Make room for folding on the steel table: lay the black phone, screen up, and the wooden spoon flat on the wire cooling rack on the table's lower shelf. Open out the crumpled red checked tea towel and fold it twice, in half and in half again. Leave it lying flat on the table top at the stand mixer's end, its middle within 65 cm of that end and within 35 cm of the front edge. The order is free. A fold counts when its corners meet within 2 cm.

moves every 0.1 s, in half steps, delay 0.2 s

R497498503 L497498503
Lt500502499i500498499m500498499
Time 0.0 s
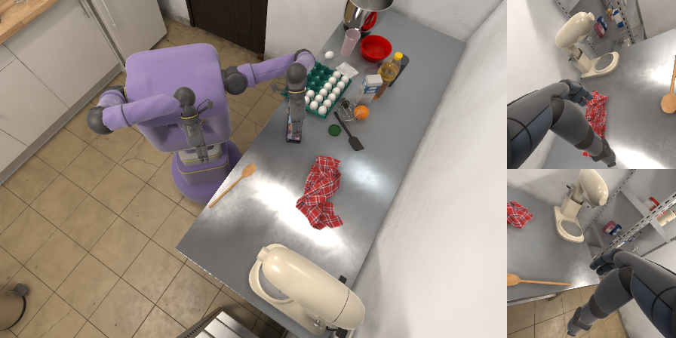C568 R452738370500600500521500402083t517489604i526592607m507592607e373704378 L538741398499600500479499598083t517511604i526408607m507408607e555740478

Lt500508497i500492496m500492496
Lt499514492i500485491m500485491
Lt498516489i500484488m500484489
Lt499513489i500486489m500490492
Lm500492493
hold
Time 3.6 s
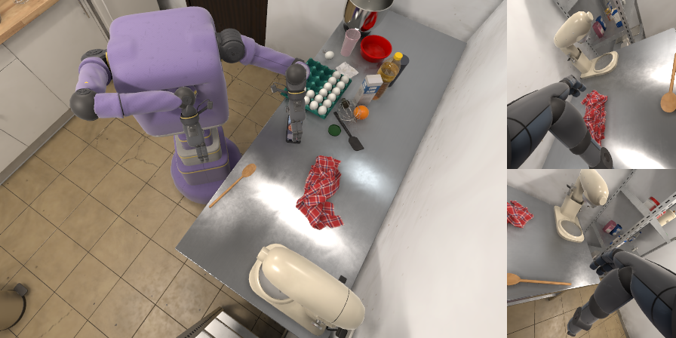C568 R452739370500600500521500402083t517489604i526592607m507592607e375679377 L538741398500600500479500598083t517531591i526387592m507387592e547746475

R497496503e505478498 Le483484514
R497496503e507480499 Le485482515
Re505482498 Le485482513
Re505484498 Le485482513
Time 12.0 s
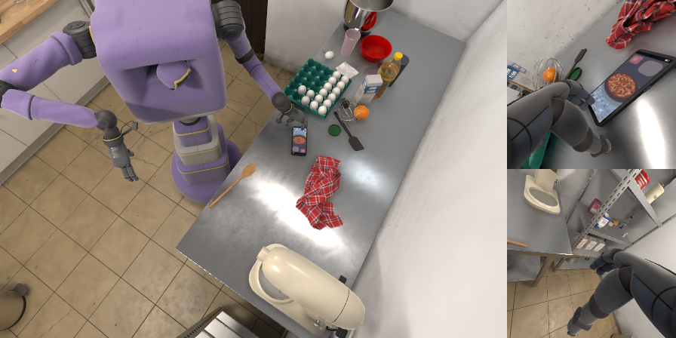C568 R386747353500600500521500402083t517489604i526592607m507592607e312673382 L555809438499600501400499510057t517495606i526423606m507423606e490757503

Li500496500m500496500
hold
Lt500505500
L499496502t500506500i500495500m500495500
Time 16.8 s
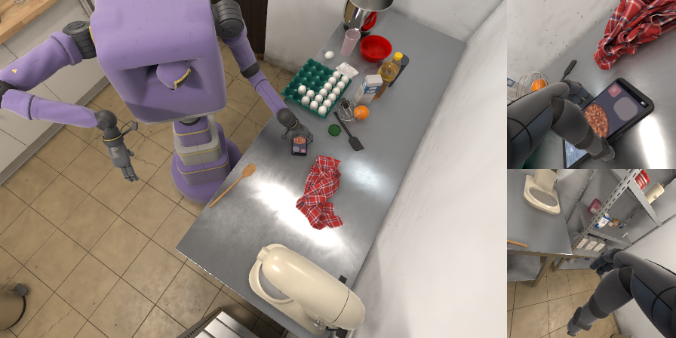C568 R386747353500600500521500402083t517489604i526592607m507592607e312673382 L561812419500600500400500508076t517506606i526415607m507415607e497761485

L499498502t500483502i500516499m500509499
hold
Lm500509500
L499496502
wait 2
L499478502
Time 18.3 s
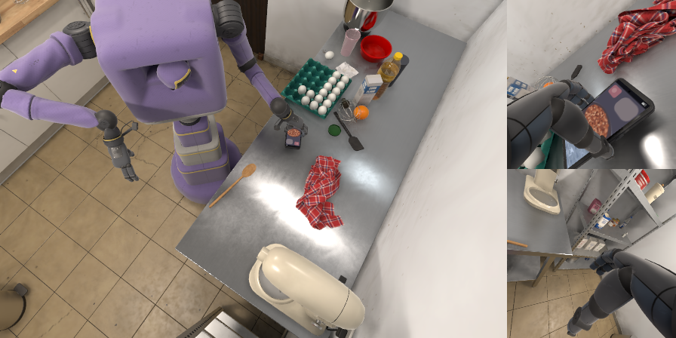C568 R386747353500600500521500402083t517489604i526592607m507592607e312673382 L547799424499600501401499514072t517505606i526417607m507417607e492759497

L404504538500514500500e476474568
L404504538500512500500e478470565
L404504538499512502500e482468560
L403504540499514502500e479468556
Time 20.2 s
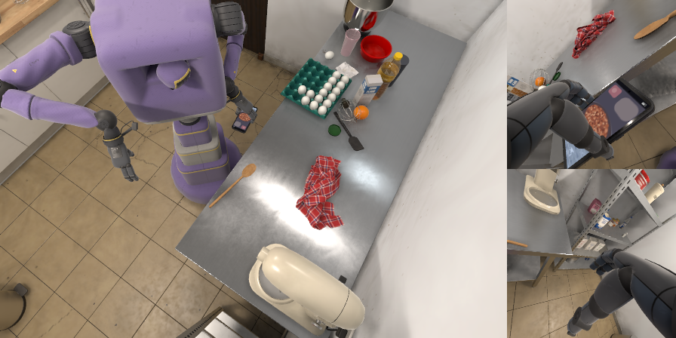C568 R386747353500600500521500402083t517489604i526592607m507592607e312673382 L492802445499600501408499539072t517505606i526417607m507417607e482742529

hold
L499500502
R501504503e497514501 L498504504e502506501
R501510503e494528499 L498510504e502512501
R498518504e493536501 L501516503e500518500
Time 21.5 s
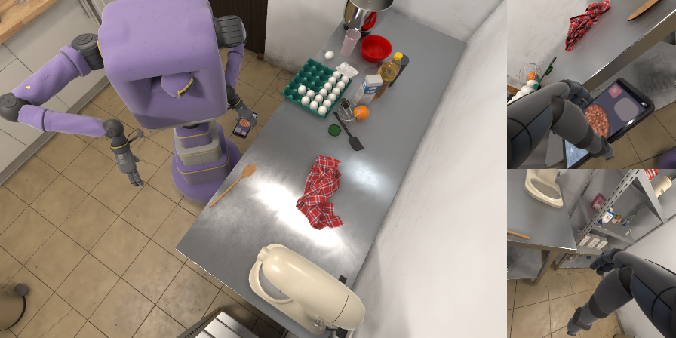C568 R386764353500600500521500402083t517489604i526592607m507592607e310695381 L492819445499600501408499539072t517505606i526417607m507417607e482756528

R501538503e496550498 L501538503e502538501
R499538502e496550498 L501538503e503538499
R499538502e496550498 L499538502e501538498
R501540503e497552497 L499540502e501538498
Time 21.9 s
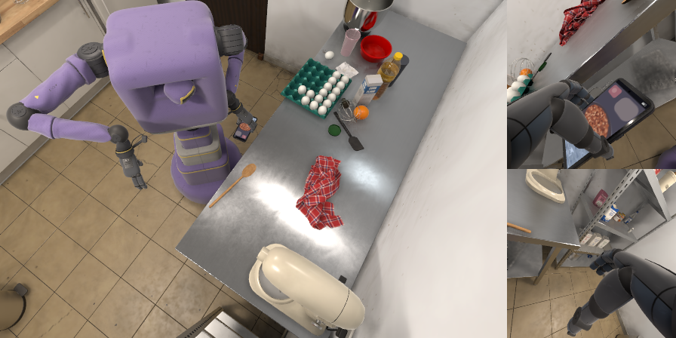C568 R386773353500600500521500402083t517489604i526592607m507592607e309706381 L492828446499600500408499539072t517505606i526417607m507417607e482765528

R501542503e498552495 L499542502e499538497
R501540503e497550497 L499538502e501536498
R501536503e497546497 L501536503e501534498
R499536502e497546497 L501534503e501534498
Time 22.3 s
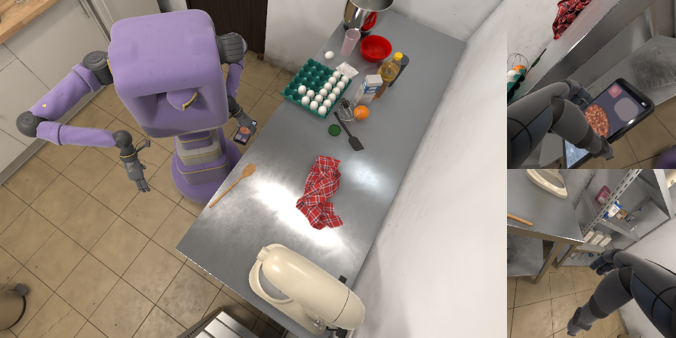C568 R386782353500600500521500402083t517489604i526592607m507592607e308718380 L492837445499600501408499539072t517505606i526417607m507417607e482773528

R499540502e497550497 L499538502e501536498
R501540503e498550495 L499540502e501536498
R501538503e498548495 L499538502e501536498
R499542502e498552495 L501540503e501536498
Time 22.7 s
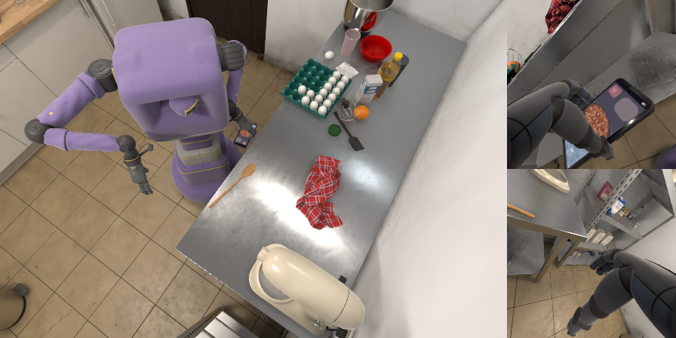C568 R386791353500600500521500402083t517489604i526592607m507592607e308728379 L492846446499600501408499539072t517505606i526417607m507417607e483780527

R499542502e496552494 L499540502e502536496
R501538503e498550495 L499538502502500501500e502534496
R501532503e498544495 L499532502e502530496
R499534502502500501500e498542495 L502532501e501530498
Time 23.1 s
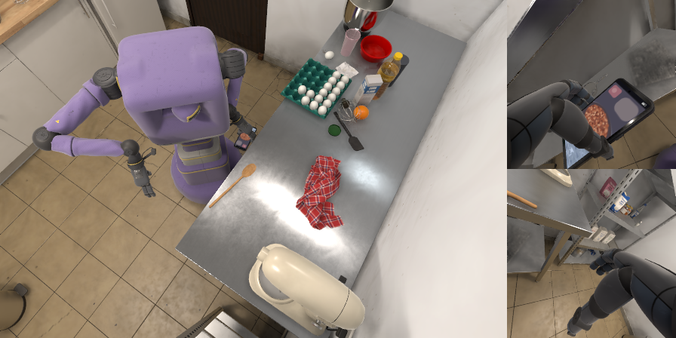C568 R386800353500600500521500402083t517489604i526592607m507592607e307739377 L492855446499600501408499539072t517505606i526417607m507417607e483788527

R499536502e499546493 L502536501e501530498
R501538503e499548493 L499536502e501530498
R501534503e499544493 L499532502e501528498
R501532503e496542494 L499532502e501528498
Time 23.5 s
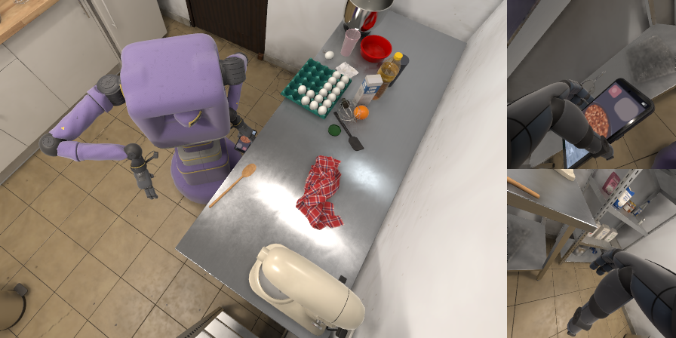C568 R386808353499600501521501402083t517489604i526592607m507592607e307749376 L492863446499600501408498539072t517505606i526417607m507417607e483794526

R500534500e496544494 L499534502e502528496
R499534502e497542492 L499532502t500484503i500514500e502528496
R499536502e497546492 L499534502e502528496
R501534503e497546492 L501536503e502528496
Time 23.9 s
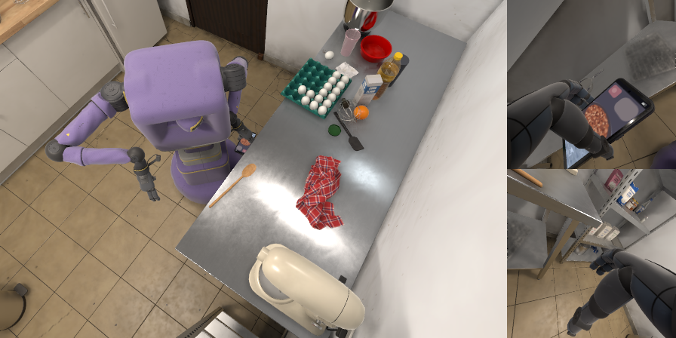C568 R386816353499600501521501402083t517489604i526592607m507592607e307758374 L492871446499600501408498539072t517505606i526418607m507418607e483800525

R501534503e497544492 L501534503i500512500m500505500e502526496
R501532503e497542492 L499532502e502526496
R501532503e497542492 L499530502e502526496
R500530500e497542492 L499530502e502524496
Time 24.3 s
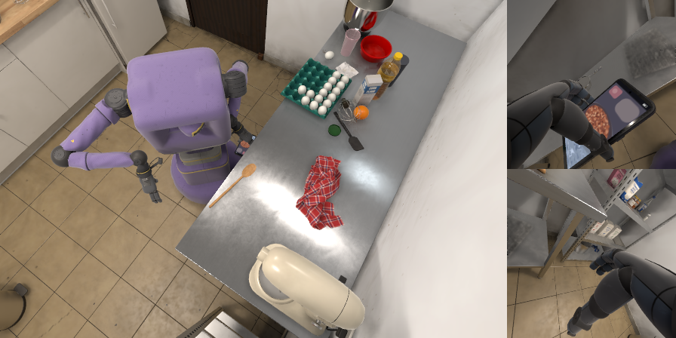C568 R386824353499600501521501402083t517489604i526592607m507592607e307768373 L492879446499600501408499539072t517506606i526419607m507418607e484806524

R500536500e498542490 L500530500e500524496
R500538500503500499500e500542489 L500530500e500524496
R501548498504500500500e501546487 L500536500e502526495
R502550496504500500500e502548486 L499536502e502526495
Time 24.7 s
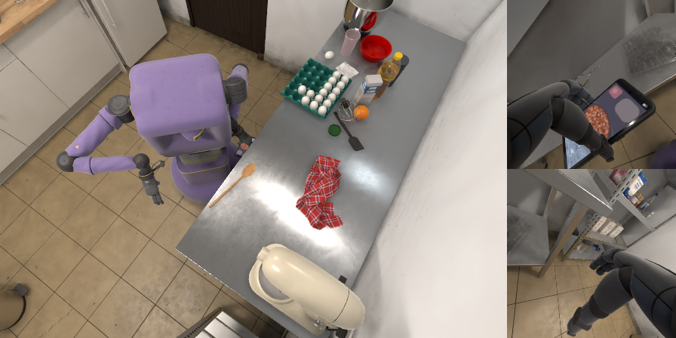C568 R386832353499600502521502402083t517489604i526592607m507592607e307777371 L492886446499600501408499539072t517506606i526418607m507418607e484811523

R502554496505500502500e505550485 L499538502499500502500e502526495
R502550496e504548486 L501536503e501526494
R502544496504500502500e501542487 L501532503e501522494
R501542498504500500500e501540487 L499528502e501522494
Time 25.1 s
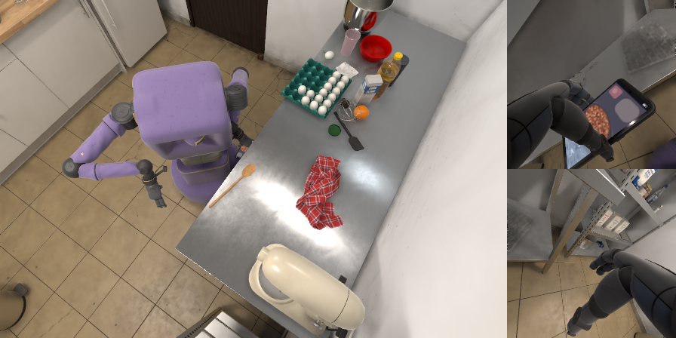C568 R387844352498600505520505402083t517489604i526592607m507592607e307788368 L492895446498600501408498539072t517506606i526418607m507418607e484817522

R501540498504500500500e499542487 L500526500e502522495
R501532498e500540485 L500522500498500499500e504520495
R501522498502500501500e500528489 L501516503
R500512500e502514495 L499508502
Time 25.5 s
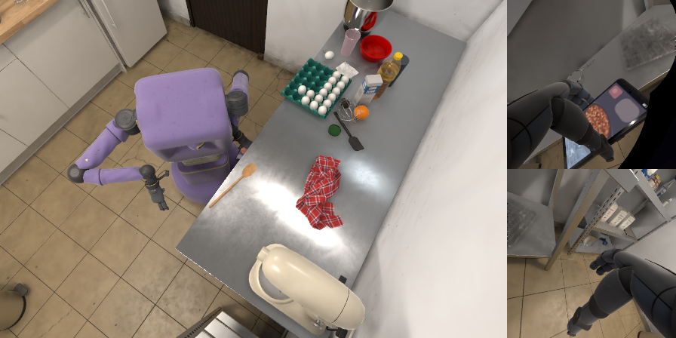C568 R387853351498600508521508403083t517489604i526592607m507592607e308796365 L492901446499600501408498539072t517506606i526418607m507418607e484821521

hold
R501502503
hold
hold
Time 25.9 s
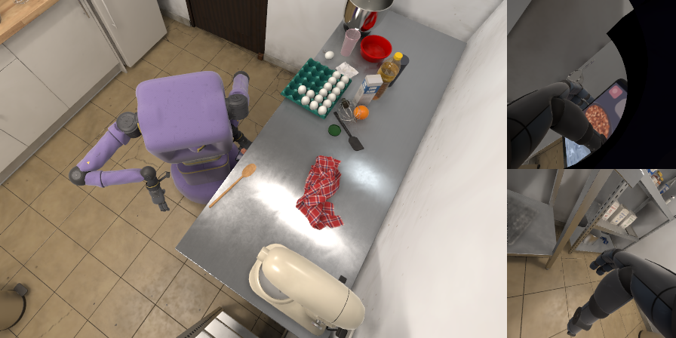C568 R387854351498600509521509403083t517489604i526592607m507592607e308798364 L492902446499600500408499539072t517506606i526418607m507418607e485822521

hold
L515500481
L534504458500498500500
L550506437500496500500
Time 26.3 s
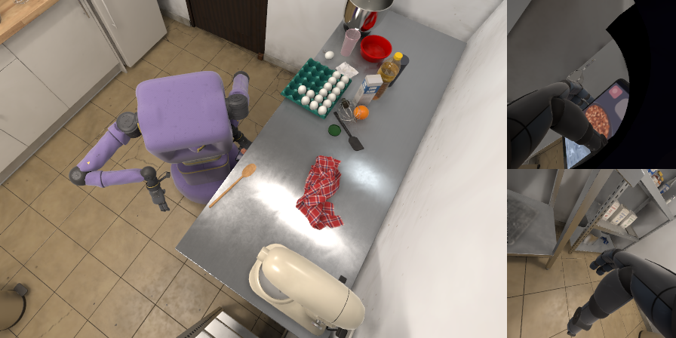C568 R387854351498600509521509403083t517489604i526592607m507592607e308798364 L493902444499600500408499539072t517506606i526418607m507418607e485823520

R499498502 L559508423500494500500e530574448
L557508412500494500500e532582433
L551508407501494498500e526584422
L538508401501494498500e514582414
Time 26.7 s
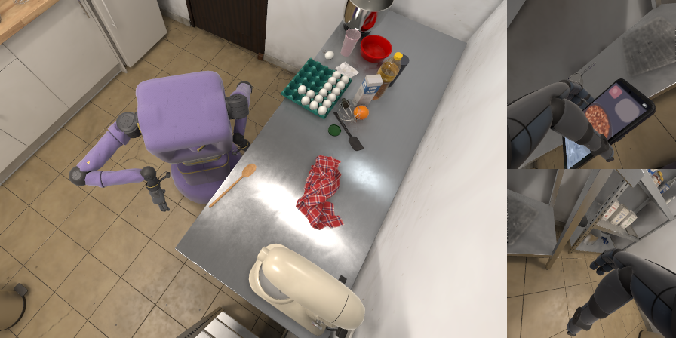C568 R387855351498600509521509403083t517489604i526592607m507592607e308798364 L505904428498600500406498535072t517506606i526418607m507418607e491838509

L524510397500494500500e505578406
L512510396498494499500e497570398
L505510395498494499500e493560394
L502510393500494500500e508550390
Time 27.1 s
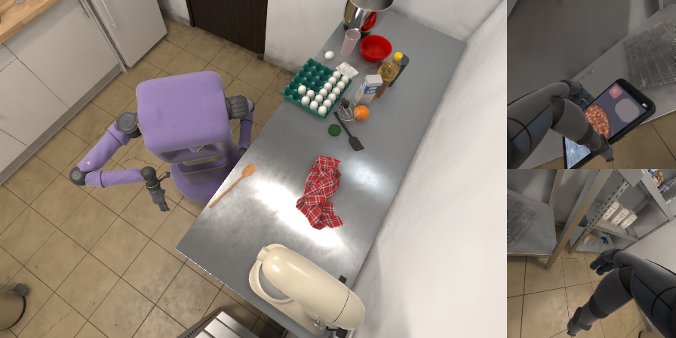C568 R387855351498600509521509403083t517489604i526592607m507592607e308798364 L510907406499600501405499531072t517506606i526418607m507418607e492854490

L502510393500494500500e520538386
L503510396498494499500e516530387
L503510401498494499500e519518390
L502508413500496500500e517510404
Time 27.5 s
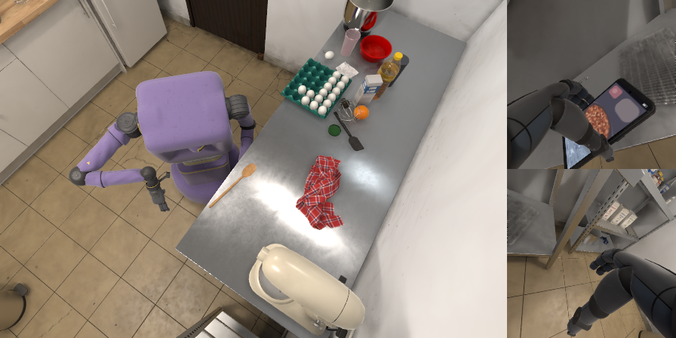C568 R387855351498600509521509403083t517489604i526592607m507592607e308798364 L511911383499600500404499527072t517506606i526418607m507418607e494863466

L504504432500496500500e515502423
L501502463e509500456
Le505498485
hold
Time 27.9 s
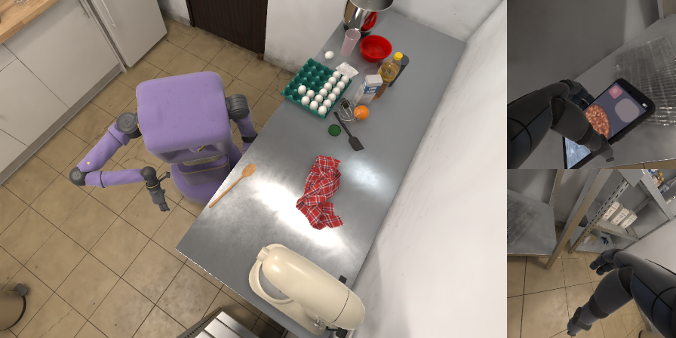C568 R387855351498600509521509403083t517489604i526592607m507592607e308798364 L511913368499600501403498524072t517506606i526418607m507418607e497864450

hold
L499498502
R502508501e500522500 L499506502e502508496
R503524499502498501500e498568505 L499520502e502522496
R502544496504500502500e499586502 L499536502e502536496
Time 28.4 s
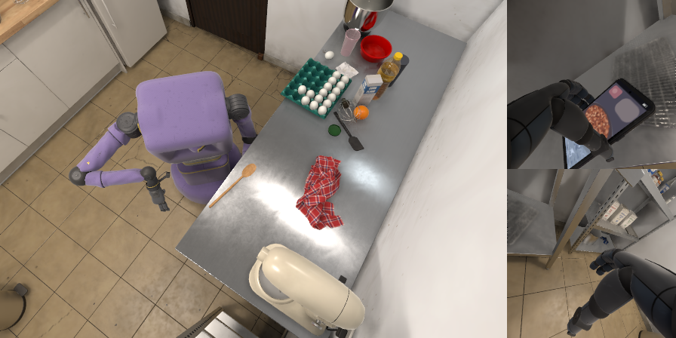C568 R387855351498600509521509403083t517489604i526592607m507592607e308800364 L511913368498600500403498524072t517506606i526418607m507418607e498865450

R501562494506500501500e502576495 L499546502e500542496
R502566495506500501500e503562488 L501548503500500500500e502544496
R502564496506500501500e505556485 L501544503e502544495
R501562498506500501500e505554485 L500542500e502544495
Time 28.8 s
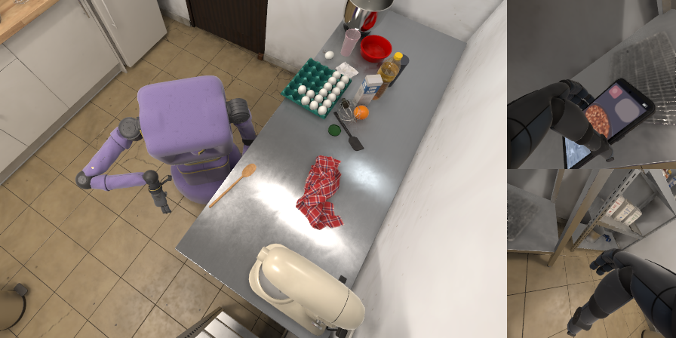C568 R387866350497599513521513403083t517489604i526592607m507592607e308816364 L511922368498600501403498524072t517506606i526418607m507418607e498873450

R501558498506500501500e505554485 L500538500e502542495
R501552498505500502500e505552485 L500534500500500500500e502542495
R501552498505500502500e506552483 L501536503e502540496
R501554498506500501500e505550485 L499536502e503540497
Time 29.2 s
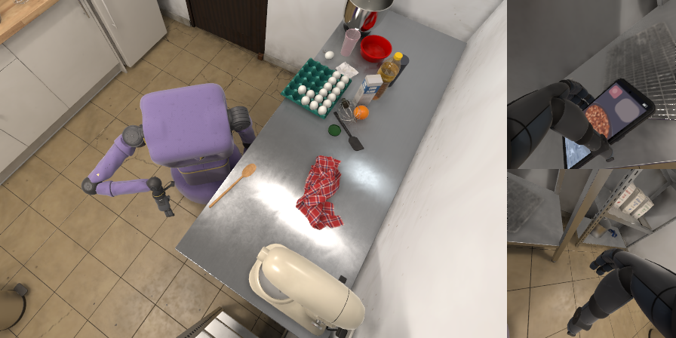C568 R387880349496598518521518404083t517489604i526592607m507592607e308828361 L511932368498600501403498524072t517506606i526418607m507418607e498882450

R501556498506500501500e505552485 L500534500e503540497
R500552500505500502500e505552485 L500532500e503540497
R500538500505500502500e504546482 L500522500e505540498
R500518500e501528487 L500508500498500499500e503526497
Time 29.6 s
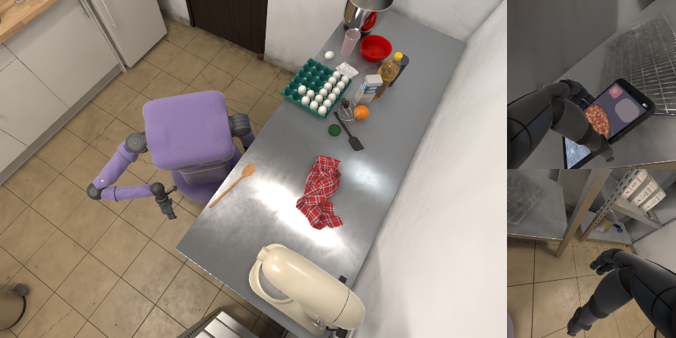C568 R387892348495597522521523405083t517489604i526592607m507592607e309839357 L511940368498600501403498524072t517506606i526418607m507418607e499891450

L501498498
Lt501483503
hold
hold
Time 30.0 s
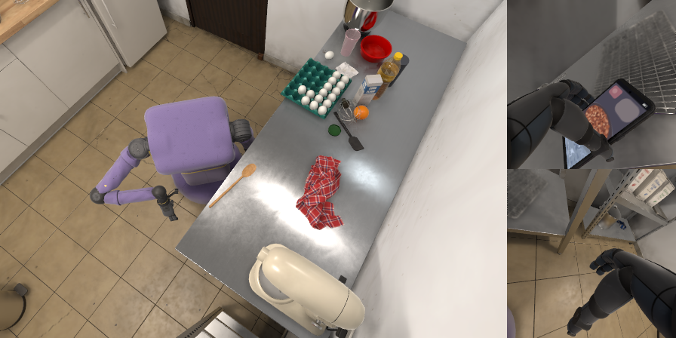C568 R387896348494597524520524405083t517489604i526592607m507592607e309842356 L511942368499600500403499524072t517506606i526418607m507418607e500894450

L505500480500502500500
L511502457
L514504439500502500500
L515506432
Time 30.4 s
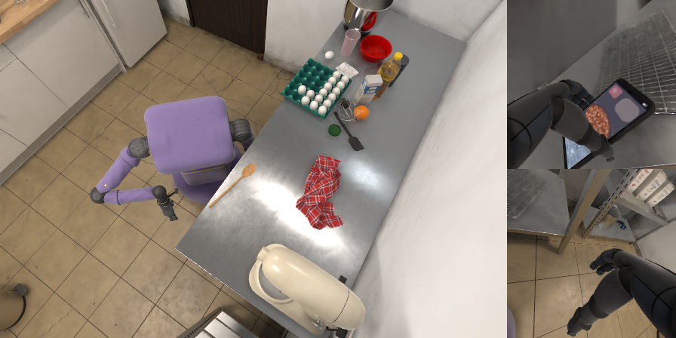C568 R387896348494597524520525405083t517489604i526592607m507592607e309842356 L512943365499600500403499524072t517506606i526418607m507418607e500895445

L516506430500502500500
L515506432e519494428
L518506431498502499500e531488426
L519506432498502499500e519486428
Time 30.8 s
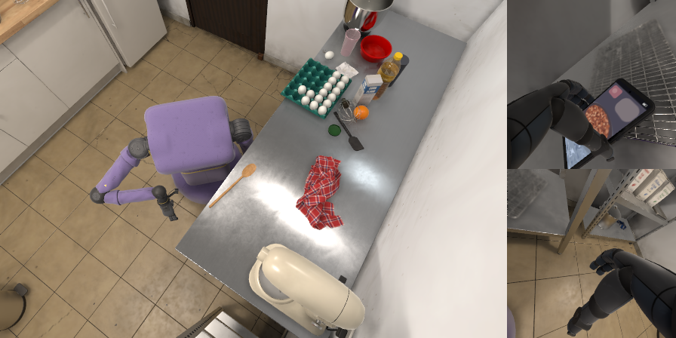C568 R387896348494597524520525405083t517489604i526592607m507592607e309843356 L515945350499600501403499526072t517506606i526418607m507418607e501895431

L514512439
L509518449500502500500e503484440
L507528470e513486457
L508534488e508490473
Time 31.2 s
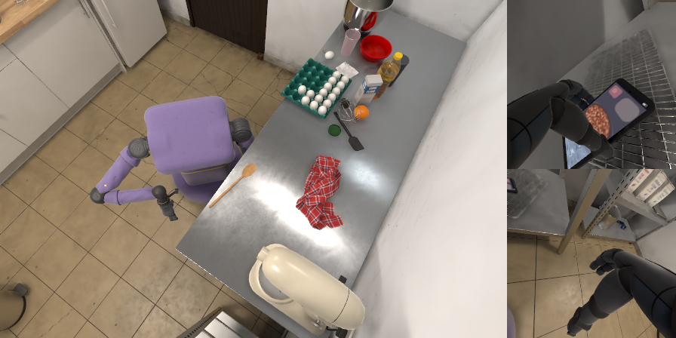C568 R387896348494597524520525405083t517489604i526592607m507592607e309842356 L518948336499600501404499527072t517506606i526418607m507418607e503892417

L503536499
L500528500
L499516502
hold
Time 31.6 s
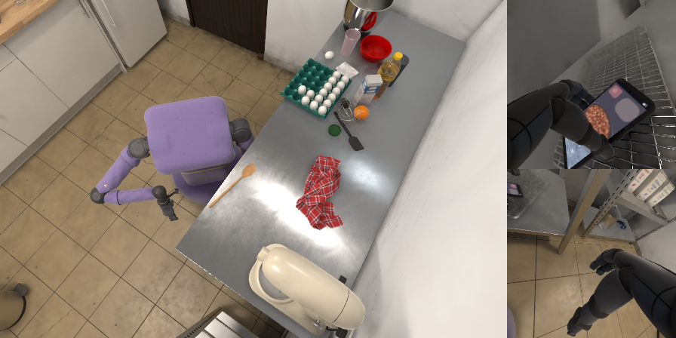C568 R387896348494597524520525405083t517489604i526592607m507592607e309842356 L518956333499600501404499527072t517506606i526418607m507418607e504891413

L499496502
hold
hold
L501500503
L501506503
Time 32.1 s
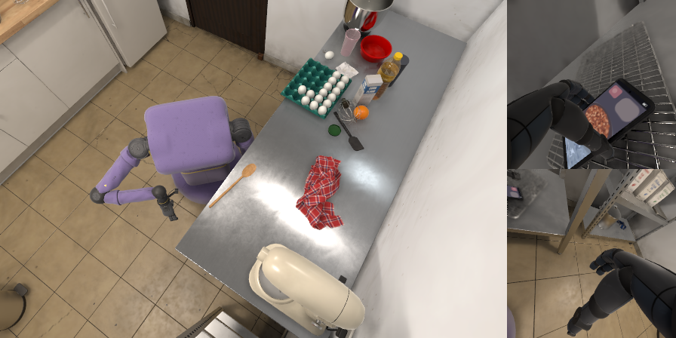C568 R387896348494597524520525405083t517489604i526592607m507592607e309842356 L518958333499600501404499528072t517506606i526418607m507418607e503891413

L500508500t499484503
L500506500
L500506500
L499506502
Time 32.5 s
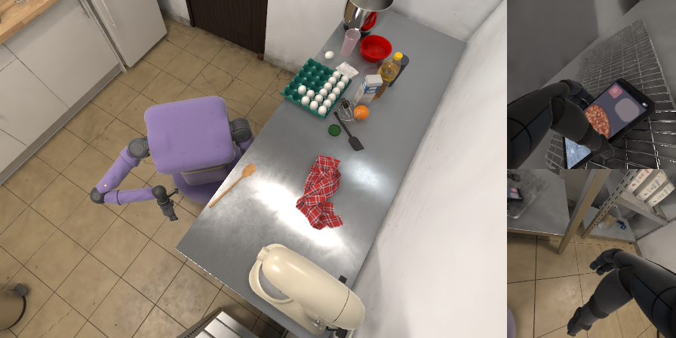C568 R387896348494597524520525405083t517489604i526592607m507592607e309842356 L519960333499600501404499527072t517506606i526418607m507418607e503890412

L499506502
L501506503
L502506501499500502500
L499494502500500500500
